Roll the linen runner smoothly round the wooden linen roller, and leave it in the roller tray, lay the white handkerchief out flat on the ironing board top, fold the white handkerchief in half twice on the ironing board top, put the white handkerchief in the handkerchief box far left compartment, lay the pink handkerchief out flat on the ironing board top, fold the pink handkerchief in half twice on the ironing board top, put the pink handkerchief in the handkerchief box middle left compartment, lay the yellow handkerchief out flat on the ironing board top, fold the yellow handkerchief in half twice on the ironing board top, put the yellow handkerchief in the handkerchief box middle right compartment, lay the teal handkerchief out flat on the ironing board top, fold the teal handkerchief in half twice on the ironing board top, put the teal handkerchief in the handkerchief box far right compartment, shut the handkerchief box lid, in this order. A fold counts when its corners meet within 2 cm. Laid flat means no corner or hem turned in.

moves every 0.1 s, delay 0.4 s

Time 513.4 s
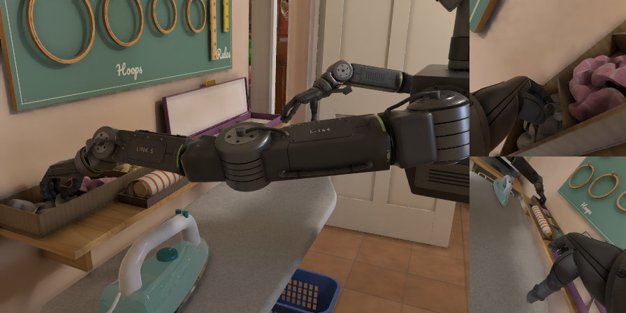C517 R548568559476597491409474466081t513489603i518590604m504589605r489591602l476588585e652543571 L402586459467594508591534476000t514460599i518449604m504448603r489446602l477445592e504550415

Lt502487493i499514495m500504499r500502500l500502500
Lt501486493i498515495m500505499r500502500l500502500
hold
Lt502485492r500502500
Lt502484492i500516494m501505498l500502500
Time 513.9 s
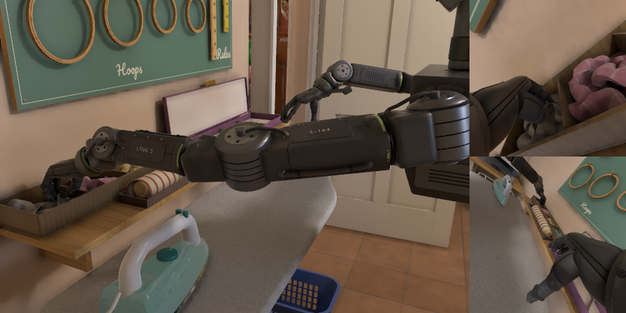C517 R548568559476597491409474466081t513489603i518590604m504589605r489591602l476588585e652543571 L402586459467594508591534476000t515459600i519449605m503450603r489451603l477449592e504550415

Li500517494r500502500
hold
Lt502483491i500518493m500506498l500501500
Lr500501500l500501500
R501500499
R501495499e499496500 L501495499t502482490l500501500e500492501
R501487499e499488500 L501487499r500501500e500483501
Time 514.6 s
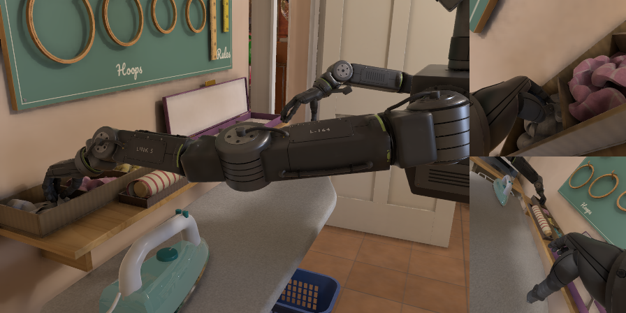C517 R548568559476597491409474466081t513489603i518590604m504589605r489591602l476588585e652543571 L402586459467594508591534476000t514459601i517448606m503452604r489455603l477453592e504550415

R501477499e499478500 L501476499l500501500e500474501
R501469499e499471500 L501469499e500469500
R501465499e498469501 L501465499e499467499
R501467500e498472501 L501468499i500519492e499470499
R501472500e499475500 L501472499e500473500
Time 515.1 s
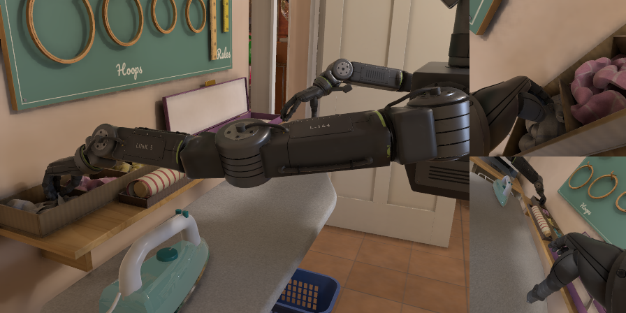C517 R548566559476597491409474466081t513489603i518590604m504589605r489591602l476588585e652542571 L402584459467594508591534476000t514459601i517448606m503452604r489456603l477454592e504548415

R501473500e499474500 L502473500t502482490m501506497e500474500
R501476499e500473500 L502475500i497519493e501474502
R501482499e500475500 L502481500e501477503
Le501485503
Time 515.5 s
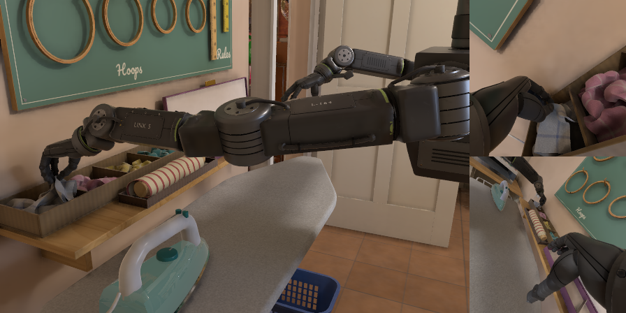C517 R548556559476597491409474466081t513489603i518590604m504589605r489591602l476588585e652534571 L402574459467594508591534476000t515459601i519449606m503453604r489456603l477454592e504539414

Li498519492r500501500l500501500
Lt501481490
hold
Li496519492m500504499
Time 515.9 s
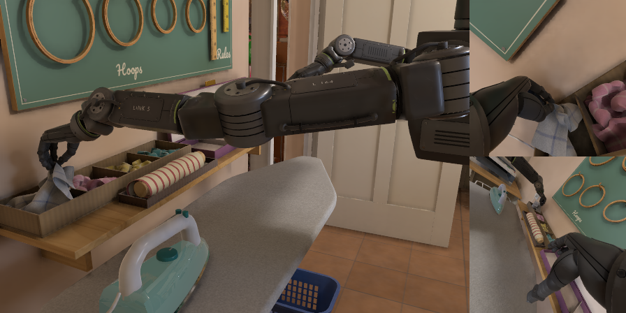C517 R548549559476597491409474466081t513489603i518590604m504589605r489591602l476588585e652526571 L402567459467594508591534476000t515459601i519449606m503455603r489456603l477455592e504531414

Ll500501500
L501500499i496520492r500501500
Lt501481489
L501497499t501481489m501504498
